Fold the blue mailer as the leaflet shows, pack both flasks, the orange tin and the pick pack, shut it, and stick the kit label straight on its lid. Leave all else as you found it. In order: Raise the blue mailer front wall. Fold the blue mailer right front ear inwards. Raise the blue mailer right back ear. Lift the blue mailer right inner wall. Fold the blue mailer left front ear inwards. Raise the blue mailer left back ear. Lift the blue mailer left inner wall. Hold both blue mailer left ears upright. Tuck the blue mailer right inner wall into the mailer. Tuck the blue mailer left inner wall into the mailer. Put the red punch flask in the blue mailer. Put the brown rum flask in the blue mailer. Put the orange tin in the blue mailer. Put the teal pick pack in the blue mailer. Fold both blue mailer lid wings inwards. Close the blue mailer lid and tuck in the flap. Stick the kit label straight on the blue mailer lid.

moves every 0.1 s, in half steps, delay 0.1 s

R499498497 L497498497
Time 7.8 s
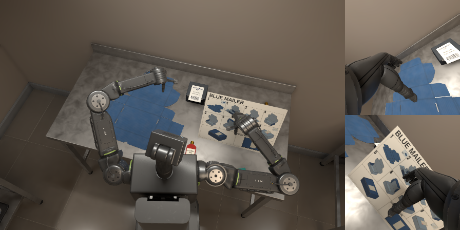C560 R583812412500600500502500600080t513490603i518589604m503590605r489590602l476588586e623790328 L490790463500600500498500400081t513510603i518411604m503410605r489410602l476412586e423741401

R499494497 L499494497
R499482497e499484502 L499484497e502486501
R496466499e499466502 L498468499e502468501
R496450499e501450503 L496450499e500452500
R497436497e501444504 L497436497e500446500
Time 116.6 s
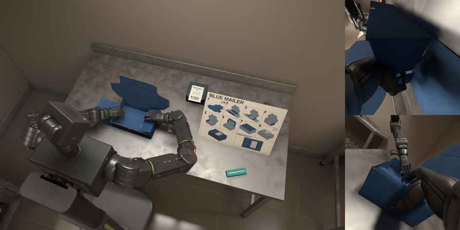C560 R471852434461592504413462532058t512507605i518575606m503580605r489574602l476575592e515797359 L422858460512566574401499517000t508472592i517462588m505462553r491464547l481464542e326806414

R494530493468492482500i500498500m500498500r500498500
R498524495476494483500
R499518496482496485500r500497500e493486525
R499514496488498487500t501509499i500495500m500497500r500498501l499500499
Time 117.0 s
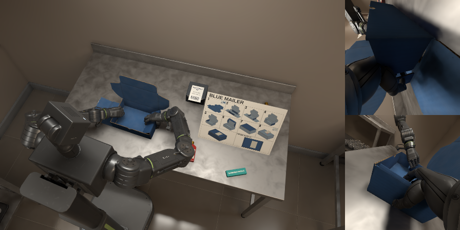C560 R471857433471595488409477533052t512511604i518573606m503578605r489573602l478572593e513795365 L422858460512566574401499517000t508472592i517462588m505462553r491464547l481464542e326806414

R501508498490500488500t501510499m500496500l499500499
R501508496491500488500t501511499i500494500m500496500r500498500l499500499
R501506496492500486500t501512499i500494500m500496500l499500499
R501506498492500486500t501512498i500493499m500495499r500497500l499499498
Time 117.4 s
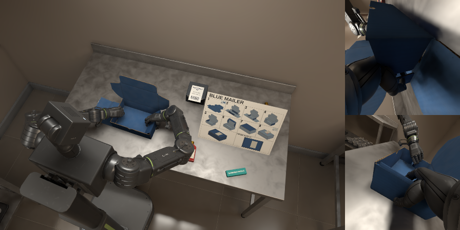C560 R472858432478596482407485534042t512516604i518568606m504574605r489571602l477568593e513794367 L422858460512566574401499517000t508472592i517462588m505462553r491464547l481464542e326806414

R501506498495500485500t501513498i500492499m500495500l499499498
R501504498494500487500t502514498i500491499m500495500r500498500l500498498
R501504496494500487500t502515497i500491499m500496500r500498500l500498499
R501504496494500487500t502516496i500490498m500495499r500497500l500497500
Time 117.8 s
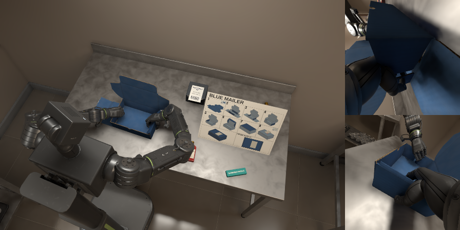C560 R473859432486597479406494535032t512521604i518565605m504568605r489568602l477566592e513792368 L422858460512566574401499517000t508472592i517462588m505462553r491464547l481464542e326806414

R503504497494500487500t502516495i500488498m500495499l500497500
R503504497496500488500t502517495i500488498m500495499r500497500
R503502497494500487500t502517495i499487498r500497500l500498500
R504502495494500487500t502518494i499487497m500495499r500497499l500498500
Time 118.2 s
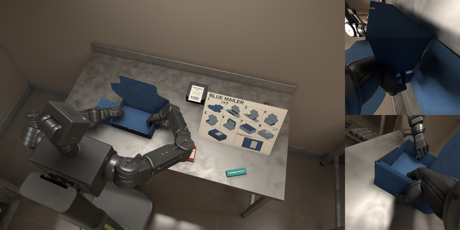C560 R474859432494597477406502535025t513526603i518562605m504564604r489565602l477563592e514790369 L422858460512566574401499516000t508472592i517462588m505462553r491464547l481464542e326806414

R503502497494500487500t502518494i499485497m500494499r501496499l500498500
R503502497494500487500t503518493i500484496m500494499l500498500
R501500498493500489500t503519493i500484496m500494499r500497500l500498500
R501500498495500492500t503519493i500484496m500494499r500497500l500498500
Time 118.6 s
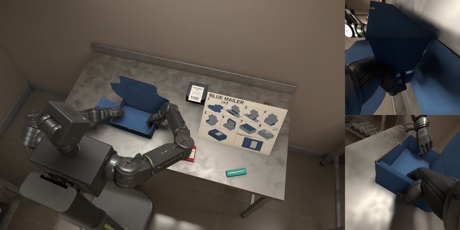C560 R475859431501597474407511534018t513530602i518559605m504561604r490562602l477560592e513789370 L422858460512566574401499516000t508472592i517462587m505462553r491464547l481464542e326806414

Rt503520492i499483495m500494499r500497500l500498500
R498500499499500497500t503521491i499482494m500493498r500496500l500498500
R498500499t503522490i500482494m500493498l500498500
Rt504523489i500481494m500493498r500496499
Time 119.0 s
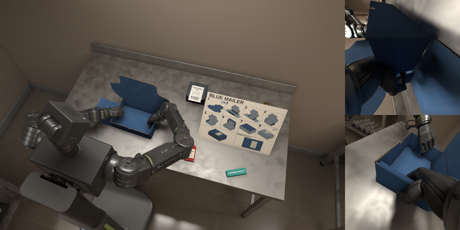C560 R475859431504596473407513534014t512531602i517557605m503559604r490560602l476558592e513789371 L422858460512566574401499516000t508472592i517462587m505462553r491464547l481464542e326806414

Rt504525488m500493498r500496499l501498500
Rt504526487i499481493
Rt504527486i499481493m500493498l500498500
Rt505528485i499480492r500497500
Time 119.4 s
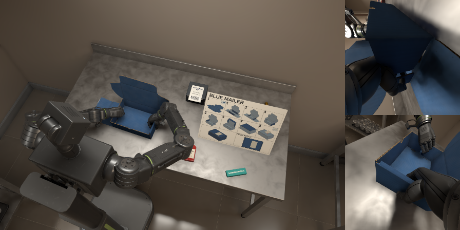C560 R475859431504596473407514534011t513532603i517555605m503556604r489557601l477556592e513788371 L422858460512566574401499517000t508472592i517462587m505462553r491464547l481464542e326806414

R498500499499500502500t505529484i500480492m501493498l500498500
R496498501503500510500t505530484i501480492r500497500
R493498502506500519500t505530483r500496499
hold
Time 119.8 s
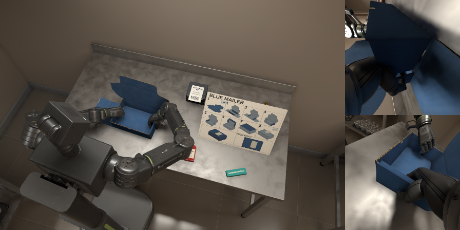C560 R475859431501597474406510534009t513532603i519552605m504554604r489555602l477554592e513789370 L422858460512566574401499517000t508472592i517462587m505462553r491464547l481464542e325806414

R496500499501502509500t505531482
R496500499497502497500t505532481
R496502499495502490500e498490510
R496502499495502490500
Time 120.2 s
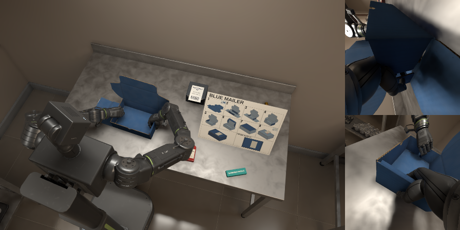C560 R476859431501597474406510534007t513532603i519552604m504553604r489554601l477554592e514789370 L422858460512566574401499517000t508472592i517462587m505462553r491464547l481464542e326806414

R496500501496500494500t505531482
R496500501497500497500
hold
Rt504529483
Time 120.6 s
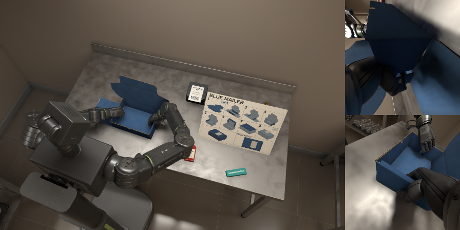C560 R476859431505596473407514534006t513534602i519551604m504553603r489554601l477554592e513788371 L422858460512566575401499517000t508472592i517462587m505462553r491464547l481464542e326806414

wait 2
R494504500500502506500
R493508502501502509500
R493508502497500501500
R490506503495500490500
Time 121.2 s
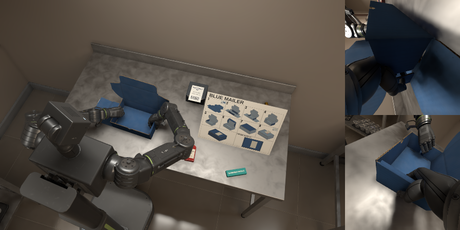C560 R476859431502597474407511534006t513533603i519551604m504553603r489553601l477554592e513788371 L422858460512566575401499517000t508472592i517462587m505462553r491464547l481464542e326806414

R490506503493500489500
Rr500498500
R493506502496500499500m500498499
hold
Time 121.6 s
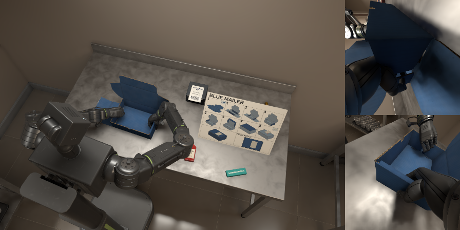C560 R476860431508596472407517534005t513533603i519550604m504552603r489552601l477554592e513788372 L422858460512566575401499517000t508472592i517462587m505462553r491464547l481464542e326806414

Rr501498500
hold
hold
R493506502501500509500r500498499
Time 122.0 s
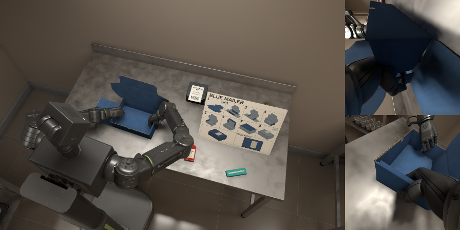C560 R476860431508596472408518534004t513534602i519550604m504552603r490552601l477554592e513788372 L422858460512566575401499517000t508472592i517462587m505462553r491464547l481464542e326806414

R496506501504500518500
R496508501507500526500
R498510499507500526500
R496516499505502521500t504530482r500499500
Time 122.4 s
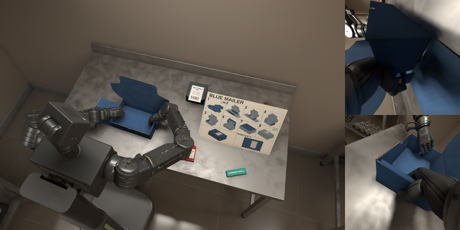C560 R476859431498597476406506533005t514532603i519549604m504551602r490551601l477554592e513790370 L422858460512566575401499516000t508472592i517462587m505462553r491464547l481464542e326806414

R496524499i498487493m500498499r500498500
R496532499t504531481i498487494
R496538499r500498500
Rr500498500
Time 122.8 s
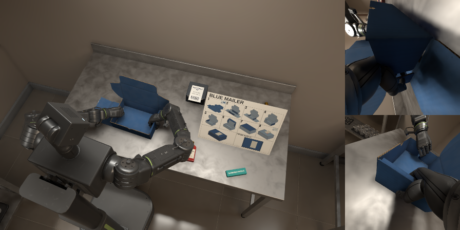C560 R475860432496598479405503532004t515532603i518547603m504549602r490549601l476554592e513791369 L422858460512565575401499516000t508472592i517462588m505462553r491464547l481464542e326806414

hold
R497536497r500501500
Rr500502501
hold
